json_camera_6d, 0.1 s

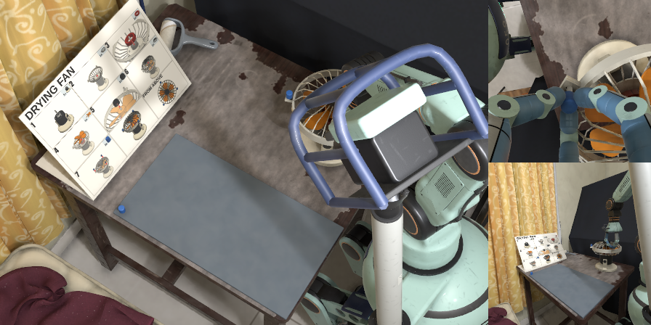R 247 -57 1697, 2 48 88, -27 -84 47, 10, tips 0 -13 146, 10 7 146, -12 6 146. Base. Camera 1664, -2 -48 -88
{"arm": {"position": [0.247, -0.057, 1.697], "rotation": [-0.963, 0.243, -0.113, -0.268, -0.844, 0.465], "gripper": 0.010, "thumb": [0.000, -0.013, 0.146], "index": [0.010, 0.007, 0.146], "middle": [-0.012, 0.006, 0.146]}, "base": [0.000, 0.000, 0.000]}

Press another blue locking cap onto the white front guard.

{"arm": {"position": [0.246, -0.057, 1.699], "rotation": [-0.963, 0.243, -0.113, -0.268, -0.844, 0.465], "gripper": 0.000, "thumb": [0.000, -0.005, 0.142], "index": [-0.003, 0.001, 0.139], "middle": [0.002, 0.000, 0.138]}, "base": [0.000, 0.000, 0.000]}
